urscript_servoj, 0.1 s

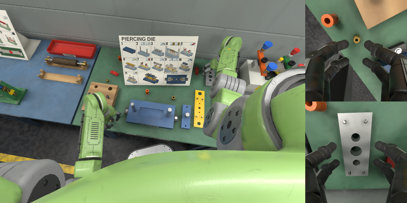R joints 36 23 32 28 149 100 46, 504 -503 42, 0 0 -100, 38 92 0, 66, tips 18 -41 147, 18 41 147, -18 41 147, -18 -41 147. L joints -9 -53 76 66 145 108 -78, 347 156 53, 0 1 -100, 61 -79 -1, 26, tips 19 21 147, 18 -21 146, -18 -21 146, -18 21 146. Torso joints 824. Base. Head -13 67. Camera 89 -15 826, 38 -9 -92, -23 -97 0
servoj([0.6257, 0.4004, 0.5518, 0.4959, 2.6076, 1.7425, 0.7993]) # right
rq_move(121) # right
set_thumb([0.018, -0.041, 0.147]) # right
set_index([0.018, 0.041, 0.147]) # right
set_middle([-0.018, 0.041, 0.147]) # right
set_ring([-0.018, -0.041, 0.147]) # right
servoj([-0.1562, -0.9192, 1.3197, 1.1495, 2.5343, 1.8848, -1.3566]) # left
rq_move(203) # left
set_thumb([0.019, 0.021, 0.147]) # left
set_index([0.018, -0.021, 0.146]) # left
set_middle([-0.018, -0.021, 0.146]) # left
set_ring([-0.018, 0.021, 0.146]) # left
set_torso([0.824])
set_base([0.000, 0.000, 0.0000])
set_head([-0.2342, 1.1711])

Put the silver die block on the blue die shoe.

servoj([0.6253, 0.4310, 0.4898, 0.4833, 2.6356, 1.6801, 0.8265]) # right
rq_move(129) # right
set_thumb([0.018, -0.038, 0.147]) # right
set_index([0.018, 0.038, 0.147]) # right
set_middle([-0.018, 0.038, 0.147]) # right
set_ring([-0.018, -0.038, 0.147]) # right
servoj([-0.1562, -0.9198, 1.3197, 1.1501, 2.5343, 1.8849, -1.3557]) # left
set_thumb([0.019, 0.021, 0.146]) # left
set_index([0.018, -0.021, 0.147]) # left
set_head([-0.2339, 1.1696])
